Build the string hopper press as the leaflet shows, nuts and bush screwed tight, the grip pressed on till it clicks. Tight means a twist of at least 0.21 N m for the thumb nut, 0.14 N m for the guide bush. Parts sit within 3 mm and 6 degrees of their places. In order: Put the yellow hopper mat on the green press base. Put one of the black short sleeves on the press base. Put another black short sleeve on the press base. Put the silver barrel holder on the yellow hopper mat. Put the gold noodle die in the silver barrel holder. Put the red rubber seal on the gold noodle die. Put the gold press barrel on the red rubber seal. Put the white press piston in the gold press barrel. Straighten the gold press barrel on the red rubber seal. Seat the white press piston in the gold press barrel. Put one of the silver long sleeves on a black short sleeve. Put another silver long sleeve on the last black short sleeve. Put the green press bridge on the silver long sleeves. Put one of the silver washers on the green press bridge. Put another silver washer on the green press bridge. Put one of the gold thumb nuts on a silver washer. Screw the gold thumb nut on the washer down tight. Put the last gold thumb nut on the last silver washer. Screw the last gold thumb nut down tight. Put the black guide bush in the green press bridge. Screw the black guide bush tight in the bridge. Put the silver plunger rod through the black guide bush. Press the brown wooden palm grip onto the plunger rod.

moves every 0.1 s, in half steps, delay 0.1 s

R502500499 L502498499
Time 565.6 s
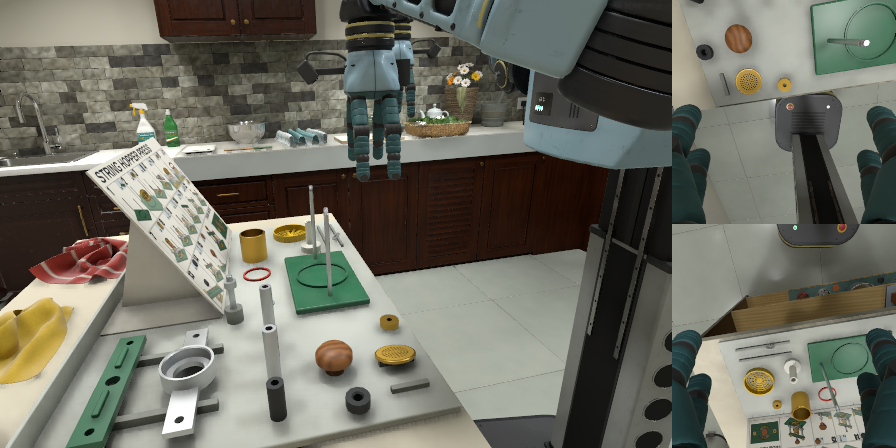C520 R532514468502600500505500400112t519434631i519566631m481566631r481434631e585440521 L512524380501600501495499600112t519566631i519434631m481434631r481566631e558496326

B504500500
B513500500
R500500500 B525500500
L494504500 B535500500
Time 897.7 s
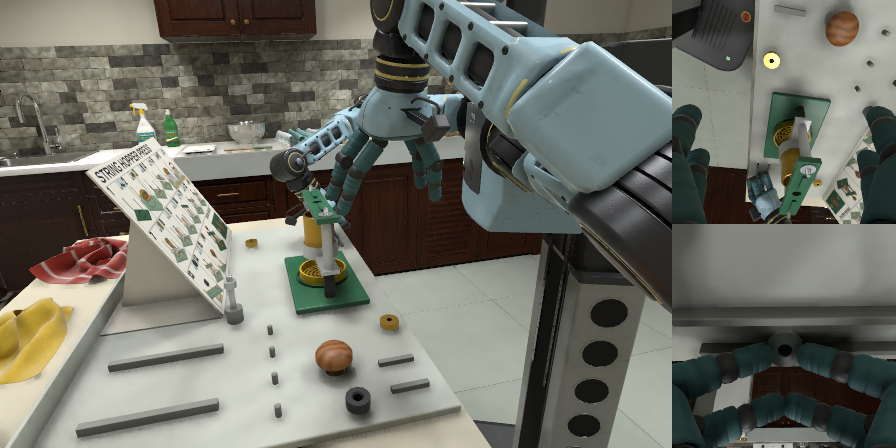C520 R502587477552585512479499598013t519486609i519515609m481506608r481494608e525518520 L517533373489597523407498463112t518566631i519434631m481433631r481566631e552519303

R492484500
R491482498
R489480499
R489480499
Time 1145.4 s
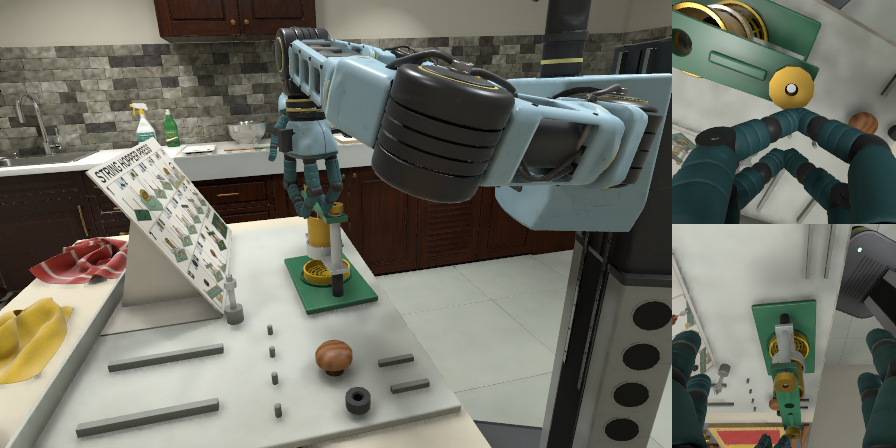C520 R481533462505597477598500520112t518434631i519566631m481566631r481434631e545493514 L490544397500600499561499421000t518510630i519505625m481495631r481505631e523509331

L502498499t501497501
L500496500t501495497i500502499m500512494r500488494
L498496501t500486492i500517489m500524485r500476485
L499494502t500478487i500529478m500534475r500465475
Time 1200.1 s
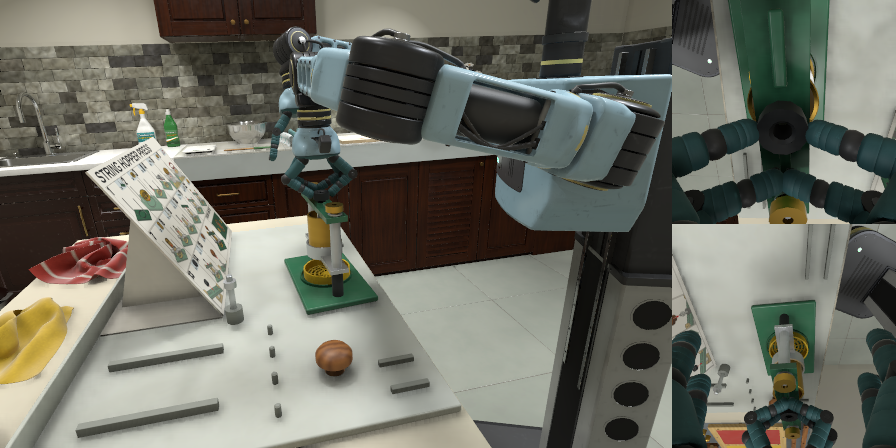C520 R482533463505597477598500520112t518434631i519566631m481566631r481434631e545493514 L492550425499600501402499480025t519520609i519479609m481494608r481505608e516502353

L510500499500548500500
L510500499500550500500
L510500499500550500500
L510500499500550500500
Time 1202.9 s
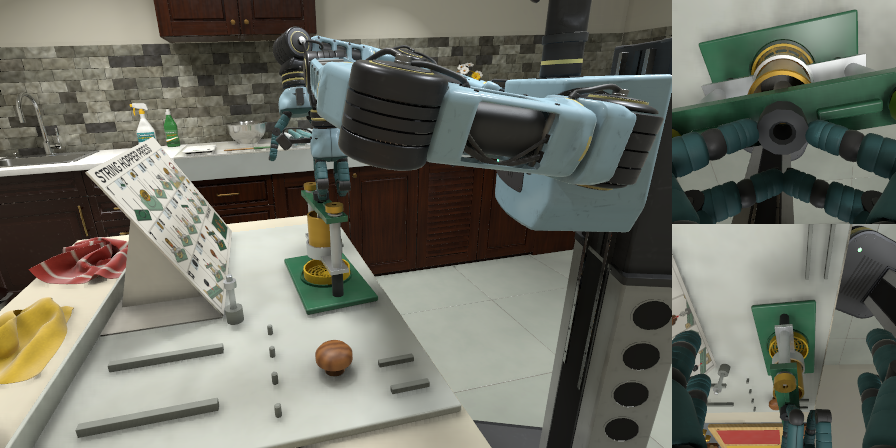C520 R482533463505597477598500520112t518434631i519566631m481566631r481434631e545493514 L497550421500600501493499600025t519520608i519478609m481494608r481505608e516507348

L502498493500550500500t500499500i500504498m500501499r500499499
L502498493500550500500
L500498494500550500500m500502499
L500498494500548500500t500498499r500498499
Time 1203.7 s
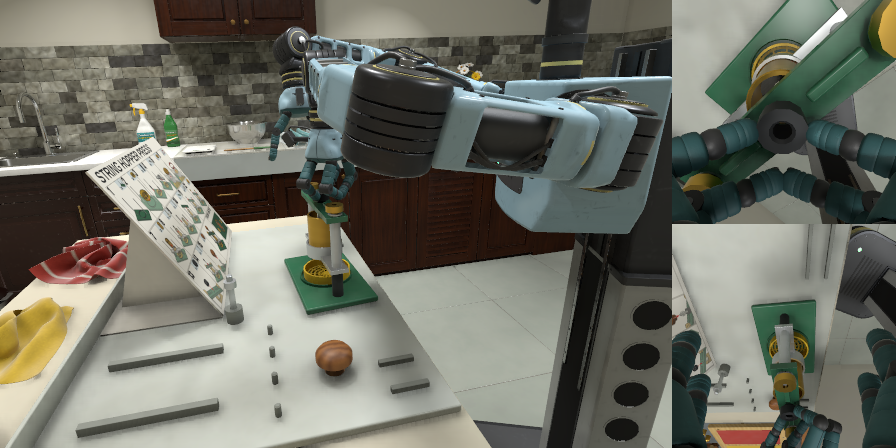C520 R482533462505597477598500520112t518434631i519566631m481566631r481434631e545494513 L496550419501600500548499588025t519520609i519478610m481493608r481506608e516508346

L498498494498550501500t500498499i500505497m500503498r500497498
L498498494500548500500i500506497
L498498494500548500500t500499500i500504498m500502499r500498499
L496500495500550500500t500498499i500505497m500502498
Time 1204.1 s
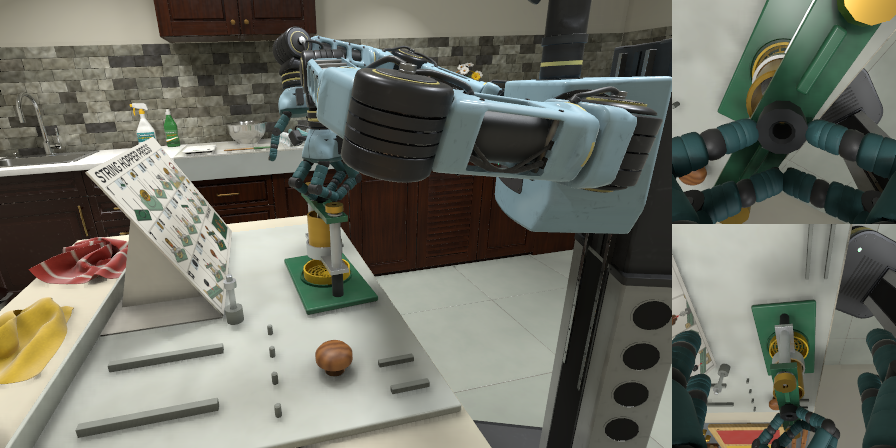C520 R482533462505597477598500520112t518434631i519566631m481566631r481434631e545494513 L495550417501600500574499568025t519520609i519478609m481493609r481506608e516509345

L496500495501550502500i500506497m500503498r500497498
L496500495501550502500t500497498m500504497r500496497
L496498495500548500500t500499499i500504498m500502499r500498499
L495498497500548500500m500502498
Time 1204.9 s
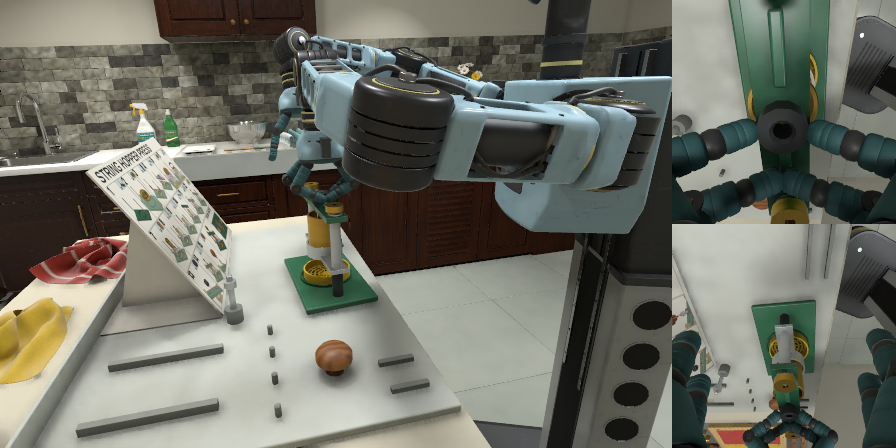C520 R482533462505597477598500520112t518434631i519566631m481566631r481434631e545494513 L493550416501600500598499520026t519520609i519478609m481493609r481506609e516511345

L494498502500548500500e499496504
L494498502500548500500t500498499i500505497m500503498r500497498
L494498502501548502500
L496500501501550502500i500504498m500502498r500498498
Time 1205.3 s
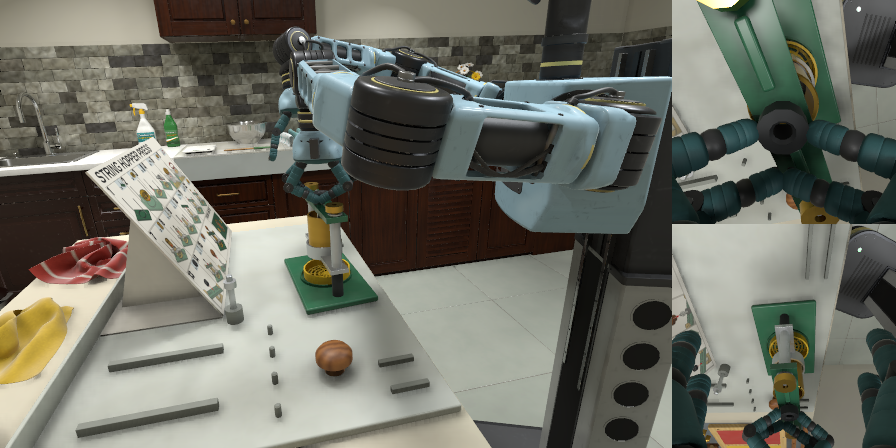C520 R482533462505597477598500520112t518434631i519566631m481566631r481434631e545494513 L492550416501600499600499491026t519520609i519478609m481493609r481506609e516510345

L497500503500550500500
L495500504500550500500
L495500504500548500500i500505497m500503498r500497498
L497500503501548502500t500497499i500506497m500504498
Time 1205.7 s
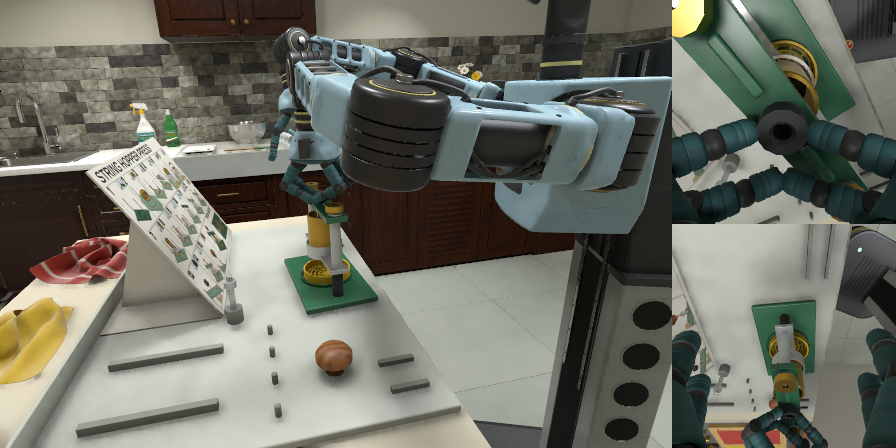C520 R482533462505597477598500520112t518434631i519566631m481566631r481434631e545494513 L490550417501600499591499459025t519520609i519478609m481493608r481506608e516511346

L497498503500548500500t500498499i500505497m500503498
L497498503498550501500m500504498
L497498505498550501500t500497499i500506497m500504497r500496497
L498498507501550502500i500507497m500505497
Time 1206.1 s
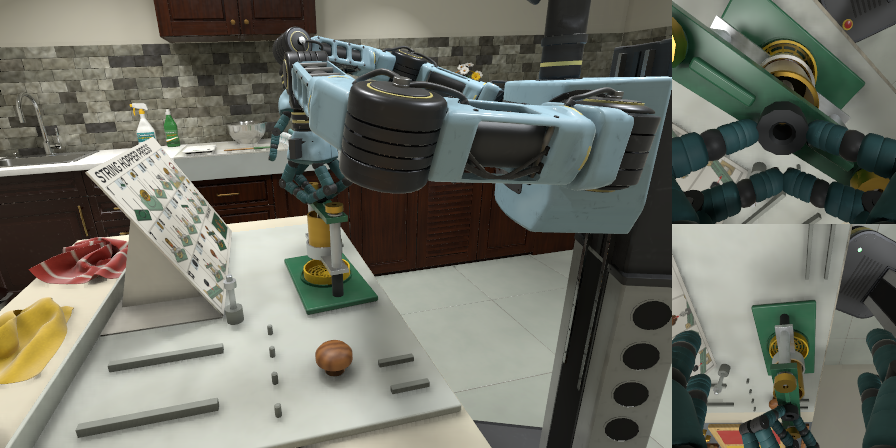C520 R481533463505597477598500520112t518434631i519566631m481566631r481434631e545494513 L489550417500600499578499438025t519520609i519478609m481493608r481506608e516512347

L498498507501548502500t500496498i500508496m500505496r500495496
L498498507500546500500
L499498504500534500500
hold
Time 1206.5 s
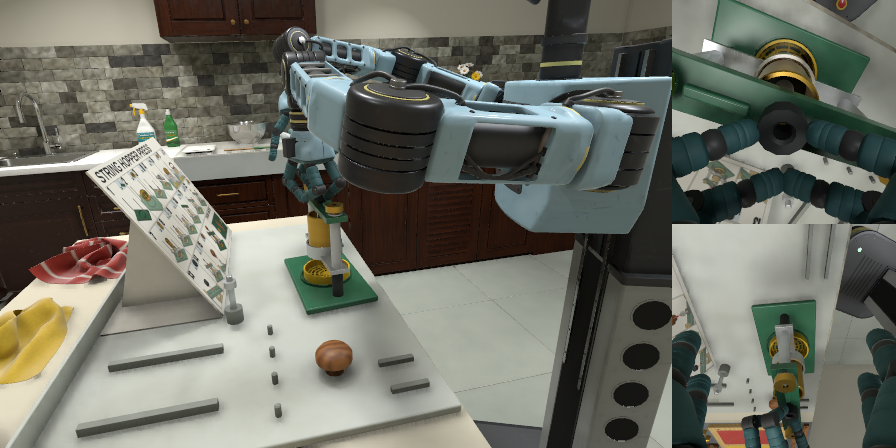C520 R482533462505597477598500520112t518434631i519566631m481566631r481434631e545494513 L489550419500600499556499417025t519520609i519479609m481494608r481505608e515512348

hold
Lt500498499i500505497m500503498r500497498
Lt500499499i500503498m500501499r500499499
Li500504498m500502499r500498499
Li500502499m500501499r500499499
Lt500499500i500501500m500501500r500499500
Lt500502500i500498500m500498500r500502500
Lt500504501i500497501m500496500r500504500
Lt500508503i500493504m500484500r500516500
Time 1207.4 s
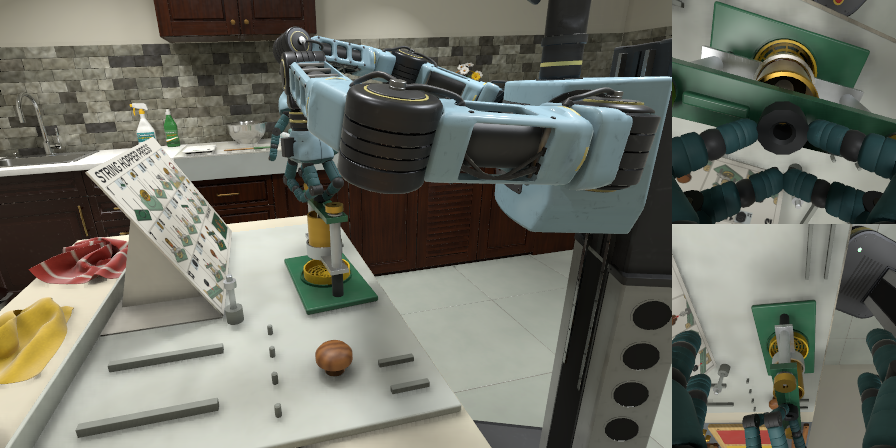C520 R482533462505597477598500520112t518434631i519566631m481566631r481434631e545494513 L489550419500600499554499416028t519521609i519477609m481492609r481507609e515512348

Lt500508504i500489507m500482502r500519502
Lt500503502r500516503
Lt500501501i500490506m500492502r500509502
Li500490506
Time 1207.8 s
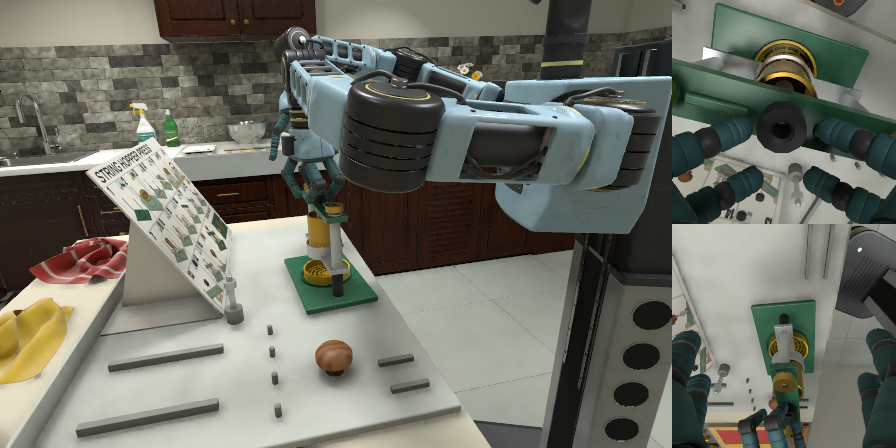C520 R482533462505597477598500520112t518434631i519566631m481566631r481434631e545494513 L489549419500600499554500416039t519528612i519473613m481477610r481523610e515512348

Lt500499499i500490505
L502504499498490501500i500489505
L505502496498474501500i500497501
L510494493498452501500i500505496
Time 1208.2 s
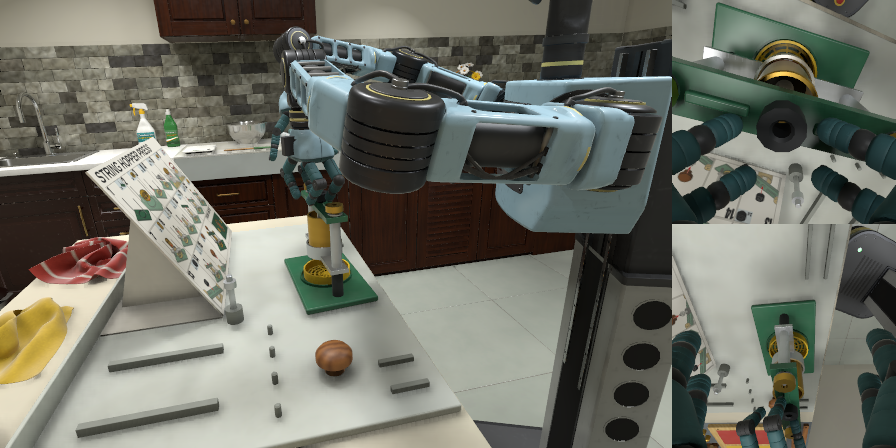C520 R482533463505597477598500520112t518434631i519566631m481566631r481434631e545494513 L489549419500600500555500416045t519527611i519465617m481474611r481527611e515512348

L514492490498428501500i500507495
L514490492500412500500i500506495
L517494493500402500500e504488491
L517498495500400500500i500502498
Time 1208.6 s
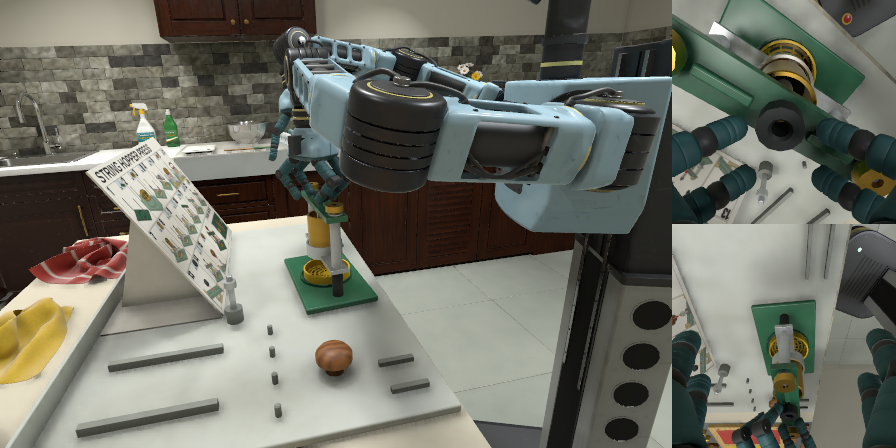C520 R482533463505597477598500520112t518434631i519566631m481566631r481434631e545494513 L490548417500600499585500447039t519527611i519471613m481474611r481527611e516511346

L517500495500398500500
L518500499500398500500
L519498501500398500500
L519498503500400500500
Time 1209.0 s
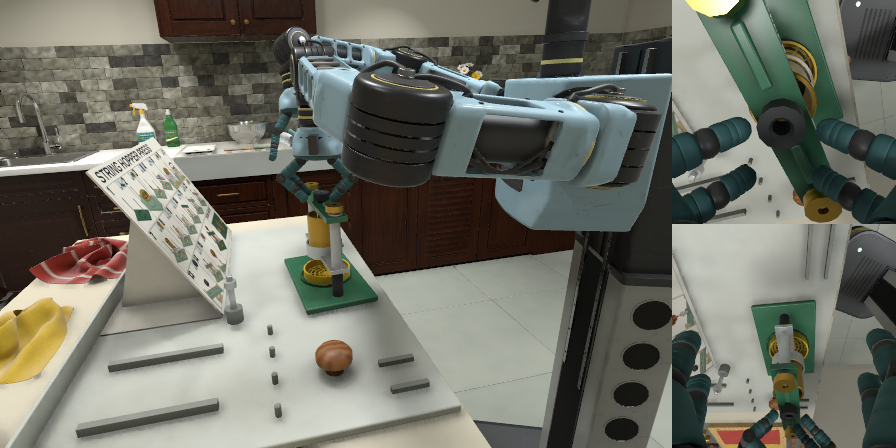C520 R482533463505597477598500520112t518434631i519566631m481566631r481434631e545493514 L492548416500600499600500497038t519527611i519473611m481474611r481527611e516510345

L518498505500400500500
L517500508502400499500
L515500510500398500500e502488506
L514498513501398502500
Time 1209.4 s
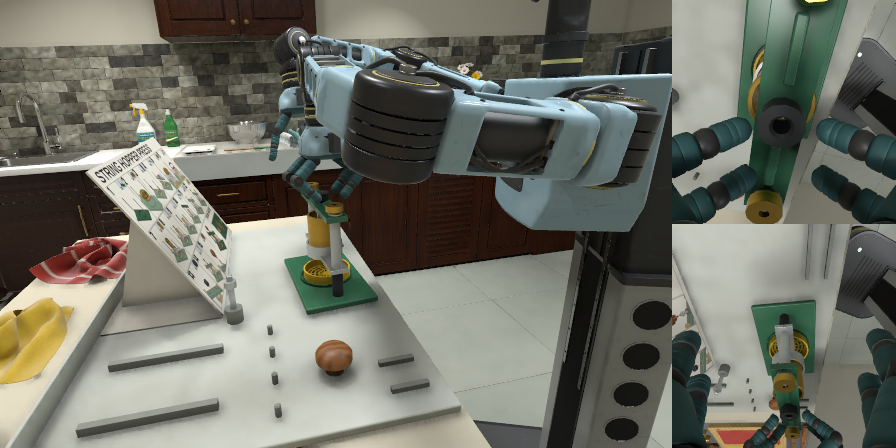C520 R482533463505597477598500520112t518434631i519566631m481566631r481434631e545493514 L495548417501600499585499553038t519527611i519473611m481474611r481527611e516509345

L510498514501398502500
L509498516501400502500
L507498517500400500500
L504498515500400500500
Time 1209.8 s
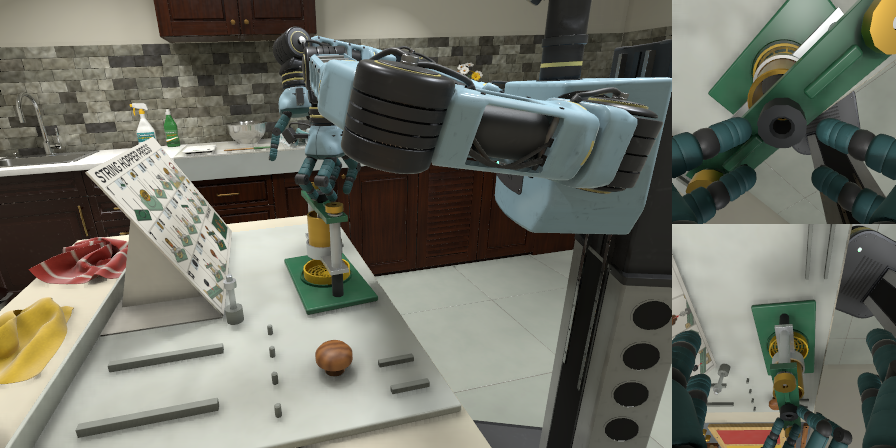C520 R482533463505597477598500520112t518434631i519566631m481566631r481434631e545494513 L497548419500600500534500594038t519527611i519473611m481474611r481527611e516506347

L502498516500398500500
L500498516502398499500
L498498515502398499500
L496498514501400502500e500484515
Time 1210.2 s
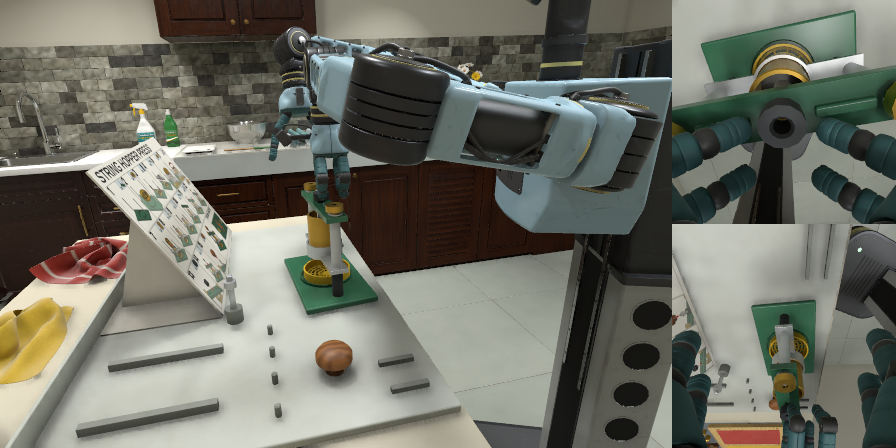C520 R482533463505597477598500520112t518434631i519566631m481566631r481434631e545494513 L497548422501600501475499597038t519527611i519473611m481474611r481527611e516505350

L493498512501400502500
L491498513501400502500
L491500511500398500500
L488500510500398500500
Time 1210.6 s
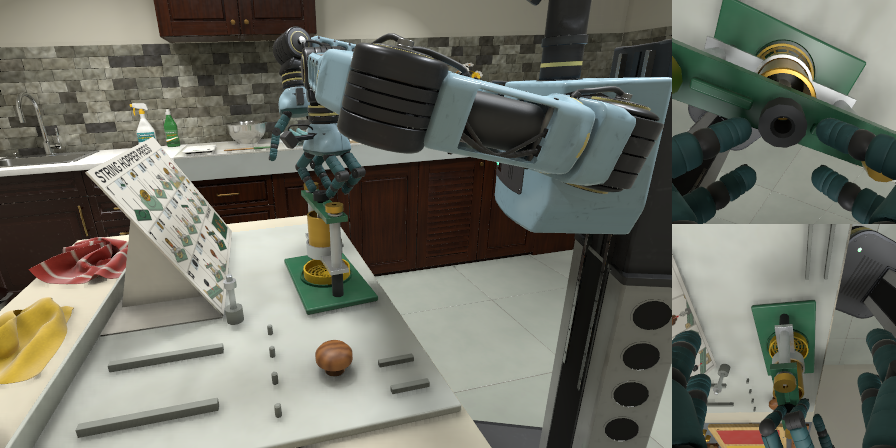C520 R482533463505597477598500520112t518434631i519566631m481566631r481434631e545494513 L496548424500600501430499572038t519527611i519473611m481474611r481527611e516503351

L487500506500398500500
L486500502500400500500
L485498500501400502500
L487498497501400502500
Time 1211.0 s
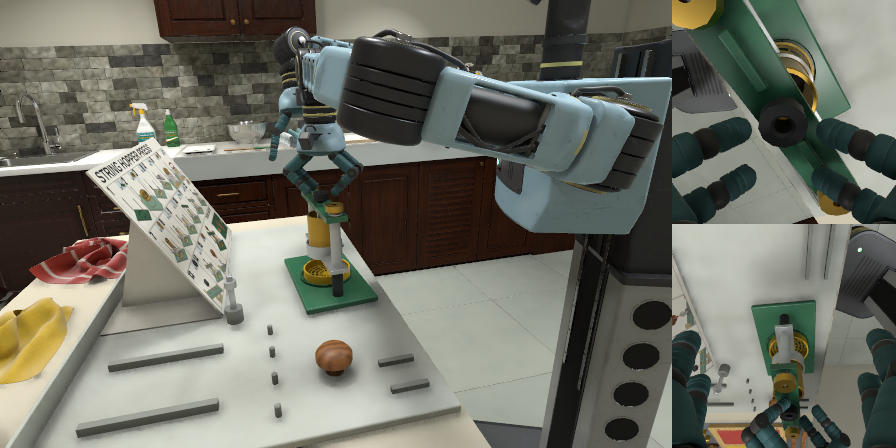C520 R482533463505597477598500520112t518434631i519566631m481566631r481434631e545494513 L494548425500600501402499520038t519527611i519473611m481474611r481527611e516502353

L486498496501398502500
L488500493500398500500
L487500491500400500500e504486499
L489500489500400500500
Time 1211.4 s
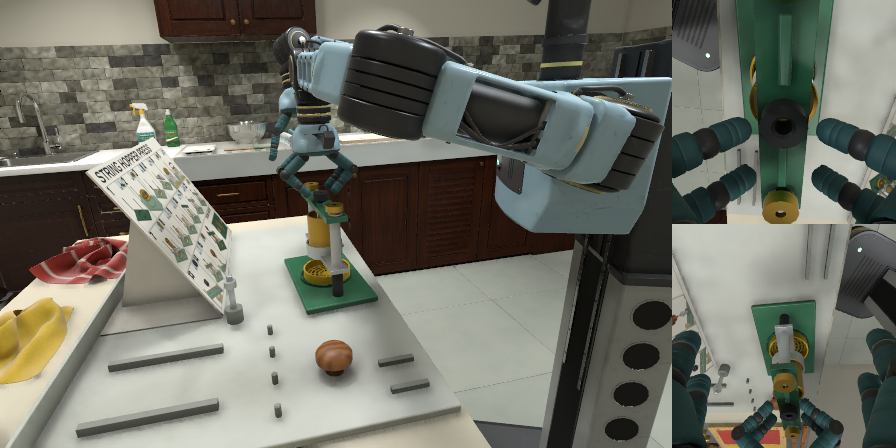C520 R482533463505597477598500520112t518434631i519566631m481566631r481434631e545494513 L491548425499600500408499462038t519527611i519473611m481474611r481527611e516500353

L490498488500400500500
L494498487501404502500
L496498487501414502500
L499500488500430500500
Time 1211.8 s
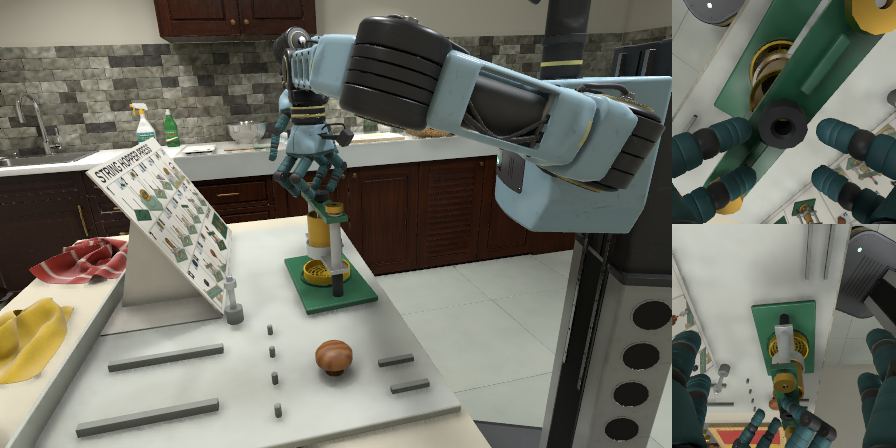C520 R482533463505597477598500520112t518434631i519566631m481566631r481434631e545494513 L489548423499600499450499414038t519527611i519473611m481474611r481527611e517498352

L500500492500448500500
L501500496500466500500
L501498498500482500500
hold
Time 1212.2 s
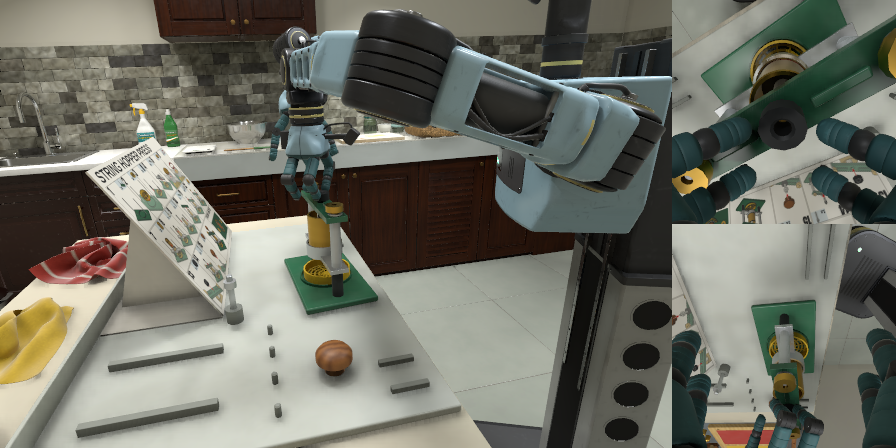C520 R482533463505597477598500520112t518434631i519566631m481566631r481434631e545494513 L488548422499600499477499403038t519527611i519473611m481474611r481527611e518497351

hold
hold
L502502499t500499500i500501500r500499500
L502506499t500499500
L502508499t500498499i500503499m500503499r500497499
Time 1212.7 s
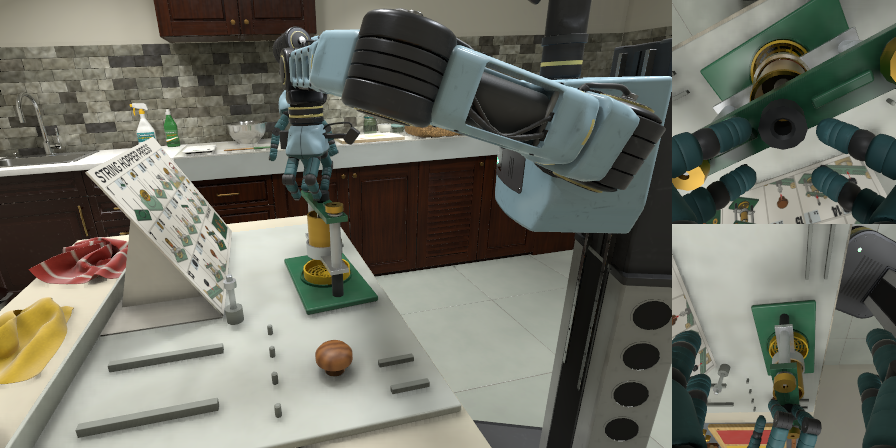C520 R482533463505597477598500520112t518434631i519566631m481566631r481434631e545494513 L488548422499600499479499402037t519527611i519473611m481474611r481527611e518497351

L500508500t500499498i500501498m500501498r500499498
Lt500499499i500502499m500502499r500498499
L502502499t500501500i500499500m500499500r500501500
Li500500499m500499500r500501500
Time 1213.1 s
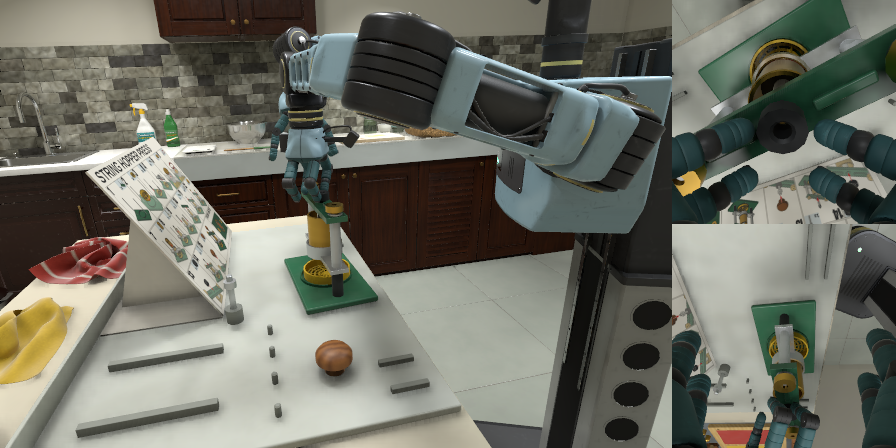C520 R482533463505597477598500520112t518434631i519566631m481566631r481434631e545494513 L488550422499600499479499402034t519525610i519475610m481475610r481525610e517498351

Lt500496499i500503499m500503499r500497499
Lt500496499
Li500504499
Lt500495500i500505500m500505500r500495500
Lt500495500i500500499m500505500r500495500
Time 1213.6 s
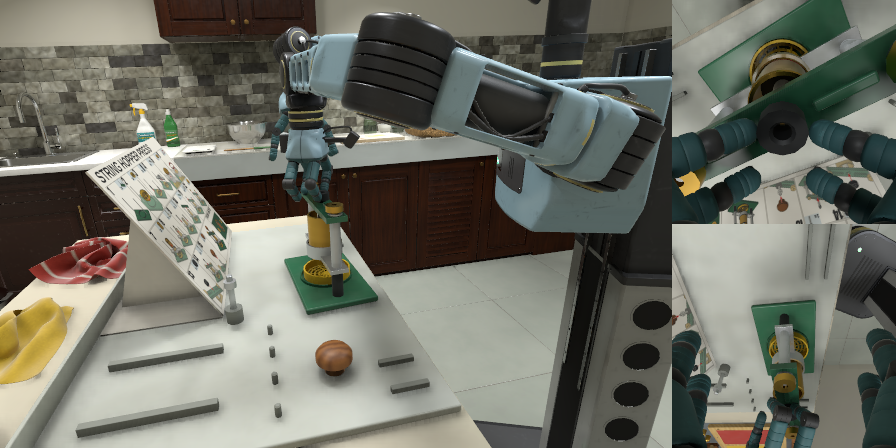C520 R482533463505597477598500520112t518434631i519566631m481566631r481434631e545494513 L488550422499600499479499402029t519522609i519477609m481477609r481522609e517498351

Lt500500499m500505500r500495500
Lt500501500m500505500r500495500
Lm500505500r500495500
Lm500505500r500495500
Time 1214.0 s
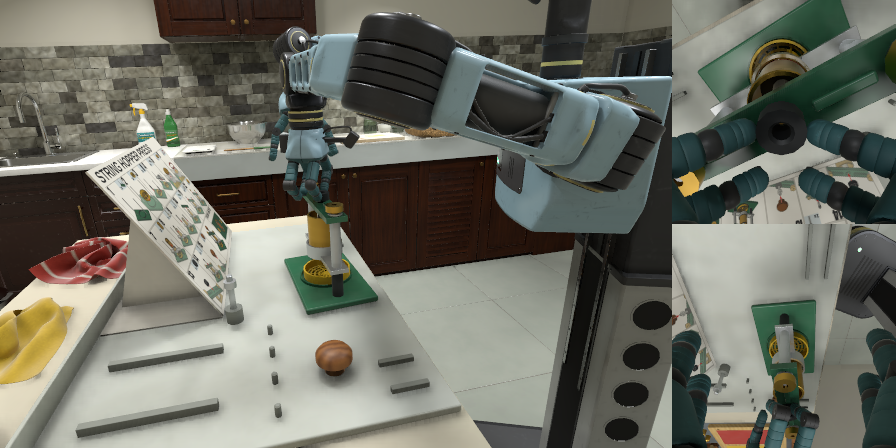C520 R482533462505597477598500520112t518434631i519566631m481566631r481434631e545494513 L488550422499600499479499402028t519521609i519476609m481484609r481516609e517498351

Lm500505500r500495500
Lm500505500r500495500
Lm500505500r500495500
Lm500505500r500495500
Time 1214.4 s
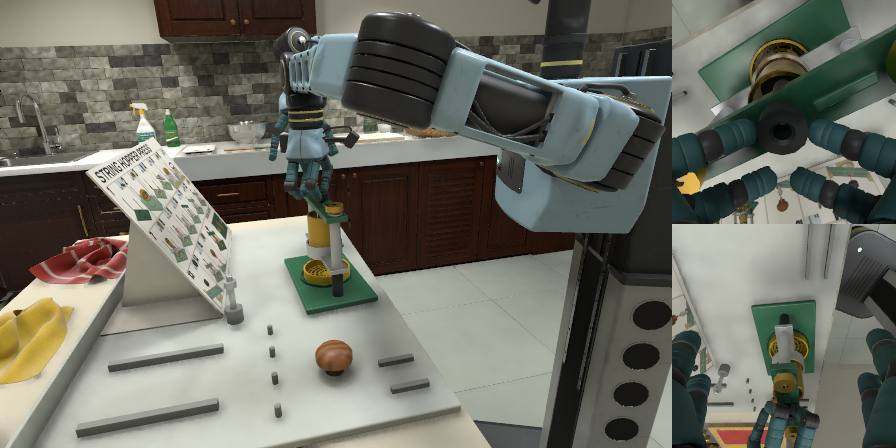C520 R482533463505597477598500520112t518434631i519566631m481566631r481434631e545494513 L488550422499600499479499402028t519521610i519477609m481489609r481511609e517498351

Lm500505500r500495500
Lt500498499i500501500m500501499r500499499
Lt500497498i500504498m500502497r500498497
Lt500495497i500507497m500504496r500496496
Lm500505496r500495496
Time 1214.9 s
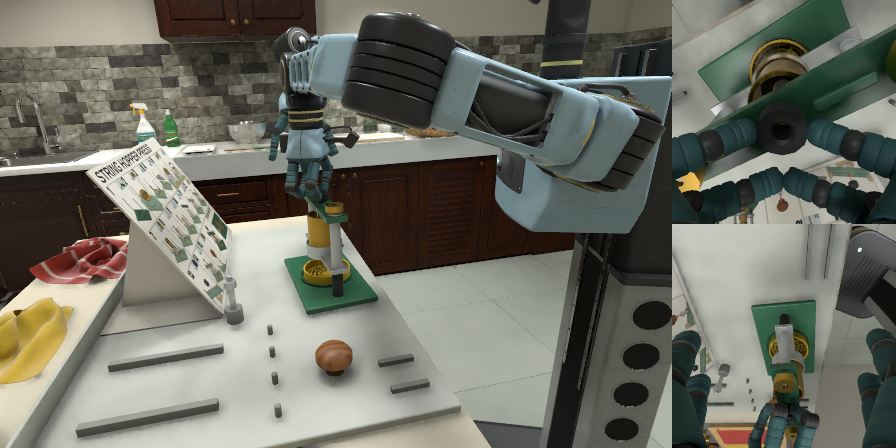C520 R482533463505597477598500520112t518434631i519566631m481566631r481434631e545494513 L488550422499600499479499402025t519519609i519478608m481494608r481506607e517498351

Lt500495498i500507497
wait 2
L502498501500516500500
L504498505500532500500
L504498507500544500500
L504498507500548500500
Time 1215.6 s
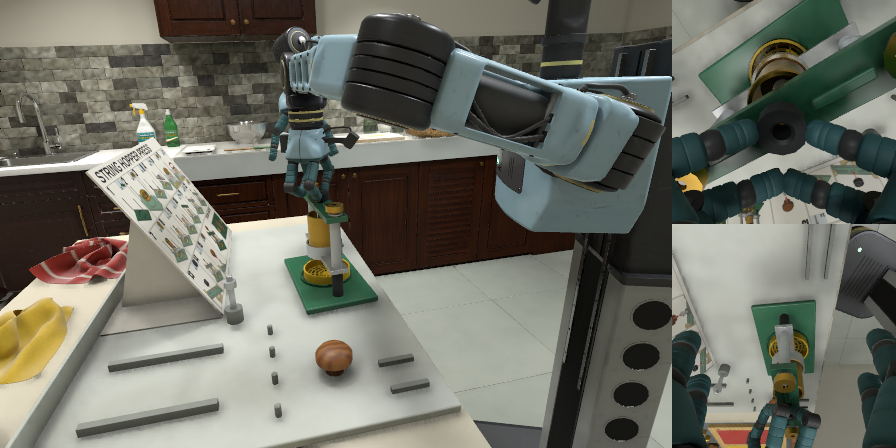C520 R482533463505597477598500520112t518434631i519566631m481566631r481434631e545494513 L488550422499600499469499405025t519519609i519478609m481494608r481506607e517498352

L504498507500550500500
L506498507500550500500
L506498507500548500500
L508498506500548500500
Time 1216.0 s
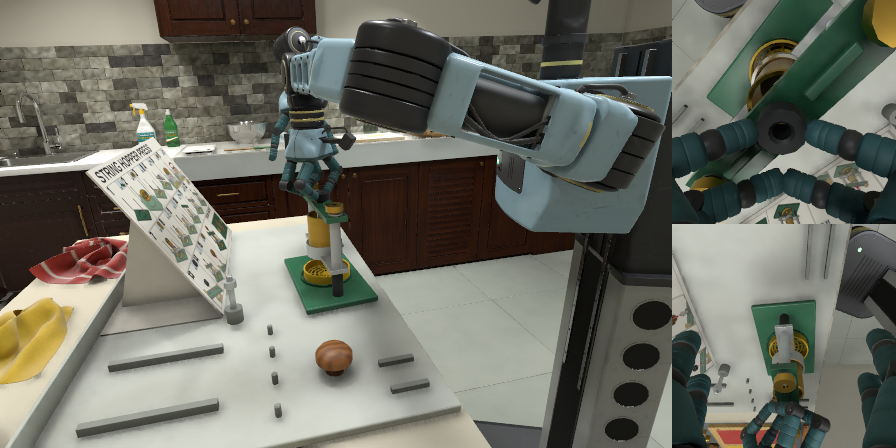C520 R482533463505597477598500520112t518434631i519566631m481566631r481434631e545494513 L489550423499600499446499416025t519519609i519478609m481494608r481506607e517499352

L508498506500548500500
L509498504500550500500
L509498504500550500500
L509498504500550500500
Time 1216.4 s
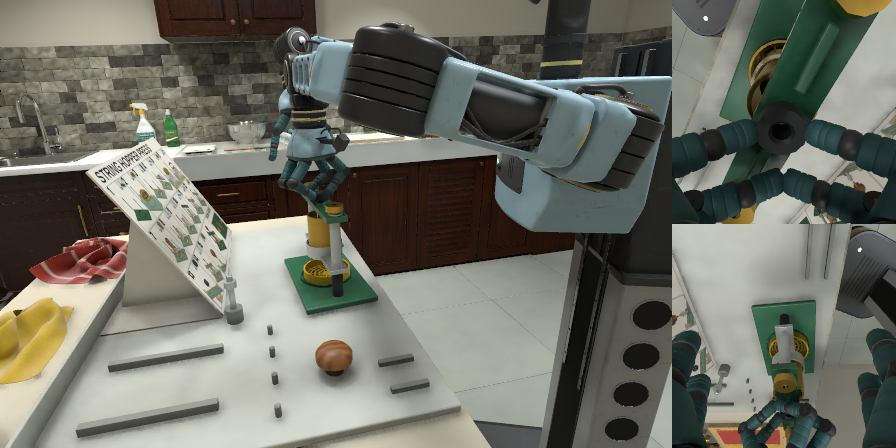C520 R482533463505597477598500520112t518434631i519566631m481566631r481434631e545494513 L490550424499600500424499435025t519519609i519478609m481494608r481506607e516500353

L509498504500548500500
L509498504500548500500
L509498504500548500500
L509498504500550500500
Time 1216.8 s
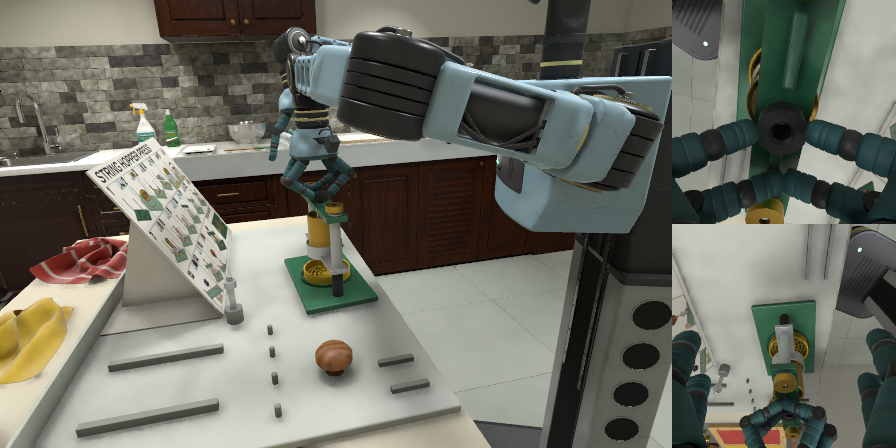C520 R482533463505597477598500520112t518434631i519566631m481566631r481434631e545494514 L491550425499600500409499459025t519519609i519478609m481494608r481506607e516501353

L511498501500550500500
L511498501500550500500
L511498501500548500500e501498502
L511498501500548500500
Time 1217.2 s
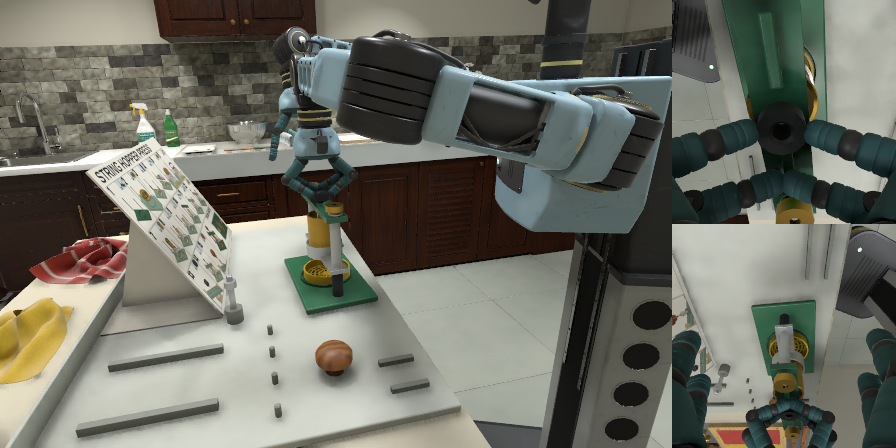C520 R482533463505597477598500520112t518434631i519566631m481566631r481434631e545494513 L492550425499600501401499487025t519519609i519478609m481494608r481506607e516502353

L510498499500548500500
L510498499500550500500
L510498497500550500500
L510498497500548500500
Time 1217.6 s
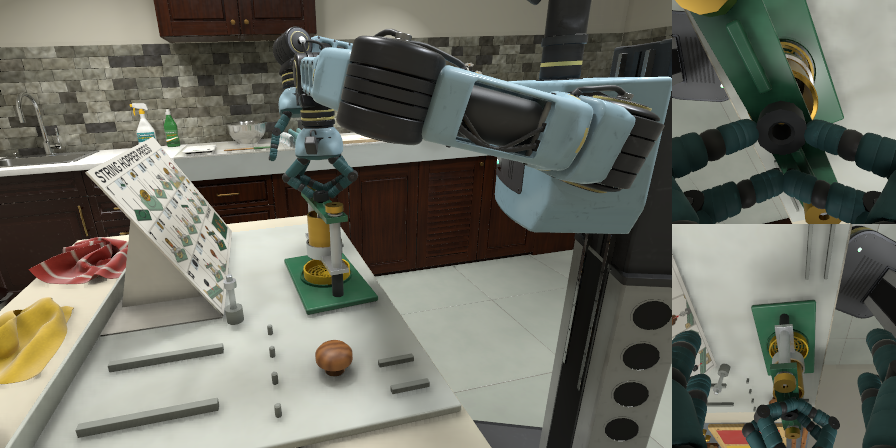C520 R482533463505597477598500520112t518434631i519566631m481566631r481434631e545494513 L493550425499600501401499516025t519519609i519478609m481494608r481506607e516502353

L509498495500548500500
L509498495500548500500
L509498495500550500500
L509498495500550500500
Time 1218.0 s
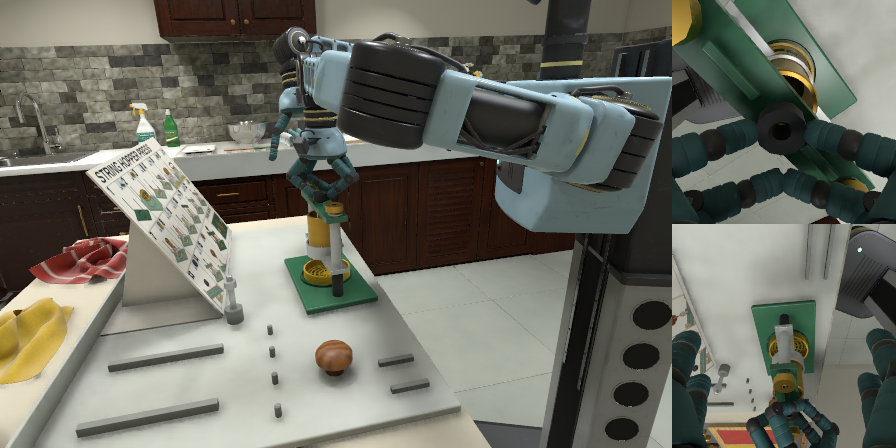C520 R482533463505597477598500520112t518434631i519566631m481566631r481434631e545494513 L494550425500600501410499543025t519519609i519478609m481494608r481506607e516503352

L509498495500550500500
L507498494500548500500
L507498494500548500500
L507498494500548500500t500497498i500508495
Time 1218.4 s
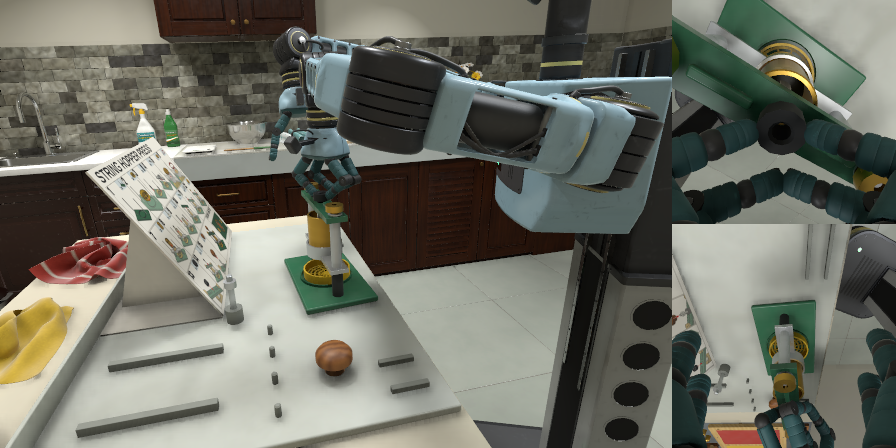C520 R482533463505597477598500520112t518434631i519566631m481566631r481434631e545494513 L495550424500600501426499567025t519519609i519478609m481494608r481506607e516504351

L507498494500550500500
L506498492500550500500
L506498492500550500500
L506498492500548500500
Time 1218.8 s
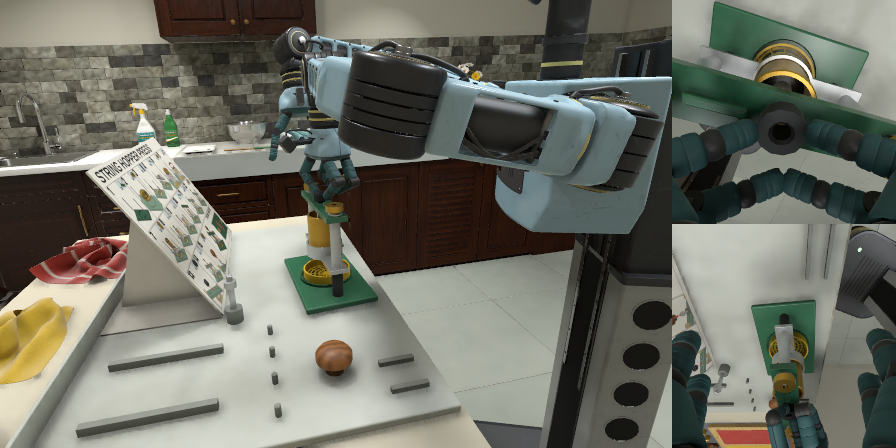C520 R482533463505597477598500520112t518434631i519566631m481566631r481434631e545494513 L496550423500600501452499587025t519519609i519478609m481494608r481506607e516505350

L506498492500548500500
L504498493500546500500
L505498495500534500500
hold
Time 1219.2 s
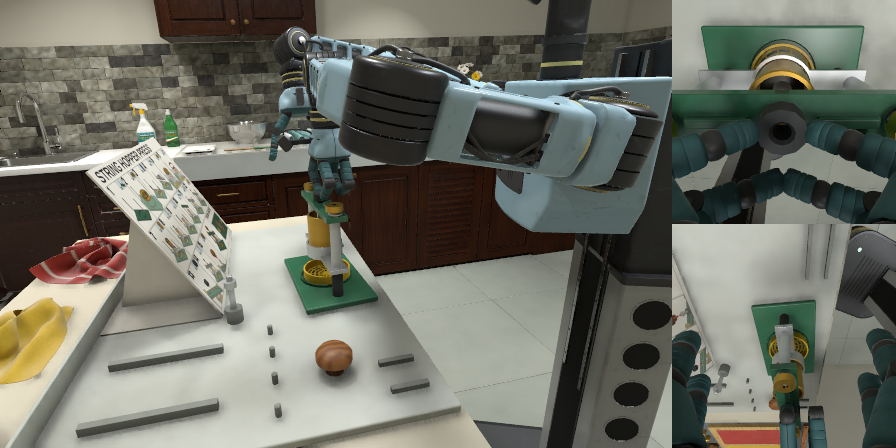C520 R482533463505597477598500520112t518434631i519566631m481566631r481434631e545494513 L497550422501600501474499597025t519519609i519478608m481494608r481506607e516506349

hold
hold
hold
L501498498498516501500
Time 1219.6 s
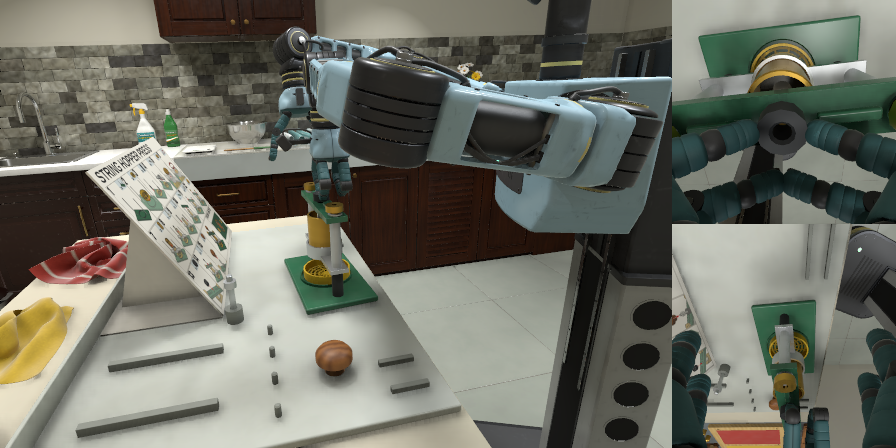C520 R482533463505597477598500520112t518434631i519566631m481566631r481434631e545494513 L497550422501600501482499598025t519519609i519478608m481494608r481506607e516506349

L502498493498532501500e501496498
L502498491501544502500
L502496491501548502500
L502496491500548500500
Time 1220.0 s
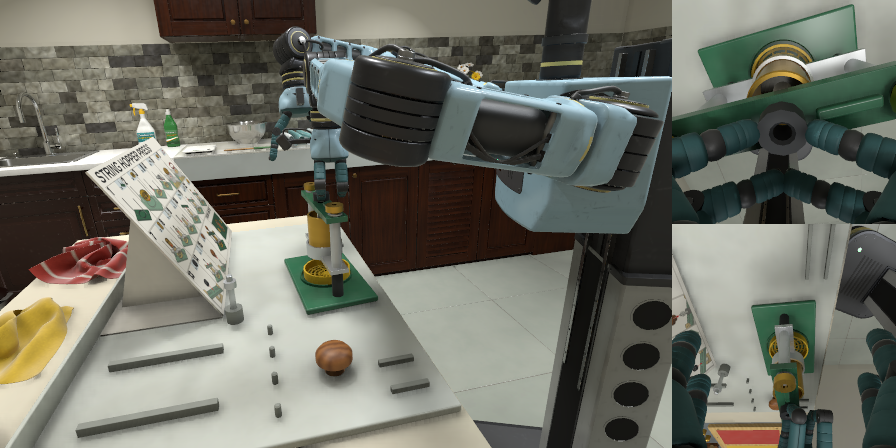C520 R482533463505597477598500520112t518434631i519566631m481566631r481434631e545494513 L497550421501600501500499600025t519519609i519479608m481494608r481506607e516506348

L502496491500550500500
L500496492500550500500
L500496492500550500500
L500496492500548500500
